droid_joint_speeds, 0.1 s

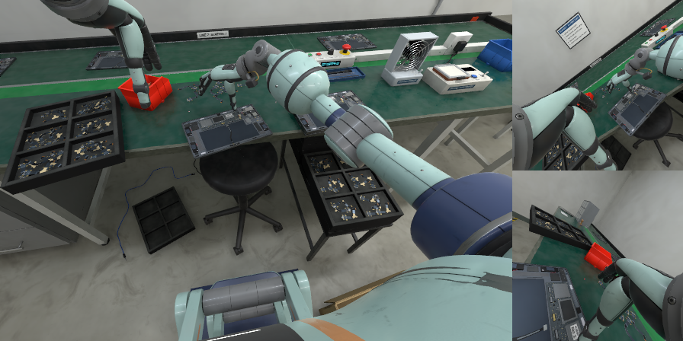R joints 65 7 -43 46 76 -56 -45, 734 7 58, 14 25 -96, 47 83 29, 96, tips 15 -13 123, 21 106 124, 4 106 125, -13 107 122. L joints 102 39 -75 122 72 -99 78, 487 108 274, 0 0 -100, -100 0 0, 96, tips 15 12 123, 21 -106 124, 4 -106 125, -13 -107 122. Torso joints 280. Camera 121 -13 467, 60 -10 -80, -17 -99 0

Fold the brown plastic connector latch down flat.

[0.00, -0.03, 0.07, -0.26, 0.09, 0.02, -0.28, 0.00, 0.000, 0.000, 0.000, 0.000, 0.000, 0.000, 0.000, 0.000, 0.000, 0.000, 0.000, 0.000, 0.00, 0.00, 0.00, -0.01, 0.00, 0.00, 0.00, 0.00, 0.000, 0.000, 0.000, 0.000, 0.000, 0.000, 0.000, 0.000, 0.000, 0.000, 0.000, 0.000, 0.000]
